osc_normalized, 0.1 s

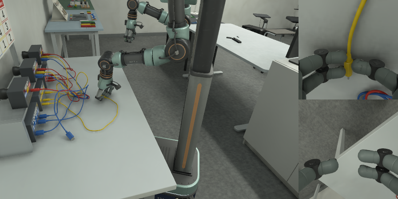R 350 -272 167, 8 1 -100, 14 99 2, 24, tips 0 -21 129, 12 20 130, -12 20 131. L 362 180 2, 22 -18 -96, 26 96 -12, 6, tips 0 13 129, 12 -10 130, -12 -10 131. Base. Camera -32 1042 580, 15 -83 -53, -98 -20 5

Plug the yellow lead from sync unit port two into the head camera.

[0.000, 0.000, 0.000, 0.000, 0.000, 0.000, 0.62, 0.000, 0.000, 0.000, 0.000, 0.000, 0.000, 0.000, 0.000, 0.000, -0.002, -0.001, 0.007, 0.000, 0.000, 0.000, 1.00, 0.000, -0.016, -0.011, 0.000, 0.015, -0.009, 0.000, 0.014, -0.011, 0.000, 0.000, 0.000]
